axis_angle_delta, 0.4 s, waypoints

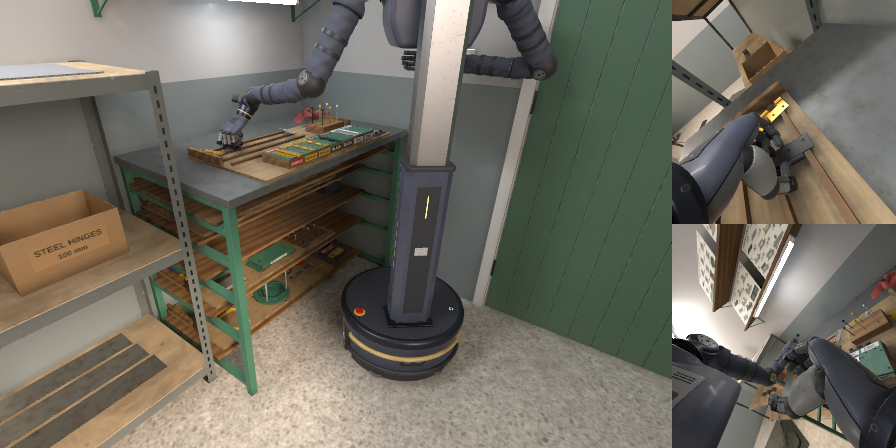R 235 -7 1221, -75 66 9, 66 75 -1, 45, tips 15 17 124, 21 77 125, 4 77 125, -12 78 122, -27 80 109. L 195 698 875, 6 5 -100, 68 -73 0, 13, tips 17 -26 105, 18 -65 106, 6 -44 72, -10 -40 64, -21 -39 58. Base. Camera -1298 386 1314, 88 -6 -46, -7 -100 1

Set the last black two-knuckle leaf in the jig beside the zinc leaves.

right position: 0.0 0.0 0.0; gripper: 4.5; thumb: 0.0 -0.1 0.0; index: 0.0 0.1 0.0; middle: 0.0 0.0 0.0; ring: 0.0 0.0 0.0; little: 0.0 0.0 0.0
left position: -0.1 0.0 0.1; gripper: 1.9; thumb: 0.0 0.3 0.1; index: -0.1 -0.6 0.2; middle: 0.0 0.0 0.2; ring: 0.0 0.0 0.2; little: 0.0 0.0 0.2
base: 0.0 0.0 0.0
